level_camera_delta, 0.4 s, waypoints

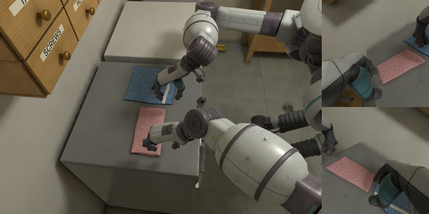R -2 735 587, -1 100 -5, -99 0 10, 50, tips 21 23 153, 30 93 155, 6 94 155. L -23 736 359, 0 100 4, 100 1 -10, 52, tips 21 -22 153, 30 -94 155, 6 -95 154. Camera 845, -4 81 58, 100 5 0

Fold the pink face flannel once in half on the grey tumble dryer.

R505472519500500499530t500484500i500515500m500514500 L501473479500500499528t500515500i500486500m500487500
